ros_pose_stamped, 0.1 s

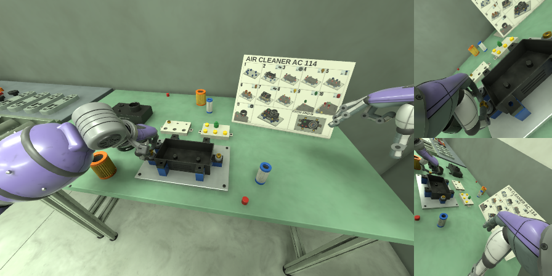R 439 -349 1052, -1 0 -100, 90 43 -1, 96, tips 15 -12 123, 23 106 124, 6 106 125, -10 41 66. L 521 190 907, 6 14 -99, -97 23 -3, 4, tips 18 -33 106, 18 -59 108, 7 -45 62, -10 -43 56. Base. Head 0 41. Camera 186 0 1267, 75 0 -66, 0 -100 0
right_pose: {position: {x: 0.4385, y: -0.3495, z: 1.0519}, orientation: {x: -0.532, y: -0.846, z: 0.002, w: 0.002}}
right_gripper: {position: 0.0960}
right_thumb: {thumb_x: 0.0153, thumb_y: -0.0124, thumb_z: 0.1230}
right_index: {index_x: 0.0232, index_y: 0.1064, index_z: 0.1240}
right_middle: {middle_x: 0.0060, middle_y: 0.1059, middle_z: 0.1255}
right_ring: {ring_x: -0.0099, ring_y: 0.0406, ring_z: 0.0659}
left_pose: {position: {x: 0.5209, y: 0.1903, z: 0.9073}, orientation: {x: -0.618, y: 0.783, z: 0.035, w: 0.068}}
left_gripper: {position: 0.0039}
left_thumb: {thumb_x: 0.0179, thumb_y: -0.0332, thumb_z: 0.1060}
left_index: {index_x: 0.0182, index_y: -0.0592, index_z: 0.1076}
left_middle: {middle_x: 0.0067, middle_y: -0.0451, middle_z: 0.0623}
left_ring: {ring_x: -0.0099, ring_y: -0.0429, ring_z: 0.0559}
base: {forward: 0.0000, left: 0.0000, turn_left: 0.000}
head: {pan: 0.002, tilt: 0.720}

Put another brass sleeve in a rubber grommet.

right_pose: {position: {x: 0.4385, y: -0.3495, z: 1.0519}, orientation: {x: -0.533, y: -0.846, z: 0.002, w: 0.002}}
right_thumb: {thumb_x: 0.0153, thumb_y: -0.0124, thumb_z: 0.1231}
right_index: {index_x: 0.0231, index_y: 0.1058, index_z: 0.1246}
right_middle: {middle_x: 0.0060, middle_y: 0.1057, middle_z: 0.1254}
right_ring: {ring_x: -0.0099, ring_y: 0.0406, ring_z: 0.0661}
left_pose: {position: {x: 0.5209, y: 0.1903, z: 0.9038}, orientation: {x: -0.618, y: 0.783, z: 0.035, w: 0.068}}
left_gripper: {position: 0.0000}
left_thumb: {thumb_x: 0.0179, thumb_y: -0.0370, thumb_z: 0.1039}
left_index: {index_x: 0.0195, index_y: -0.0544, index_z: 0.1058}
left_middle: {middle_x: 0.0067, middle_y: -0.0443, middle_z: 0.0629}
left_ring: {ring_x: -0.0099, ring_y: -0.0430, ring_z: 0.0558}
base: {forward: -0.0002, left: 0.0000, turn_left: 0.000}
